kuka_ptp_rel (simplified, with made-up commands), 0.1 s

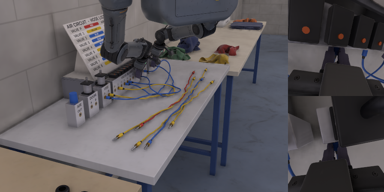R joints 37 9 -7 44 -28 -55 -9, 686 -257 60, 37 9 -93, 59 -79 16, 12. L joints 30 -5 -56 61 -2 -62 99, 561 -86 60, 48 -7 -87, 56 -75 36, 12. Torso joints 612. Base. Camera -932 687 625, 81 -44 -38, -48 -87 -3

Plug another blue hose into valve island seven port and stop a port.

R: GRIP(26.2)
L: GRIP(26.2)
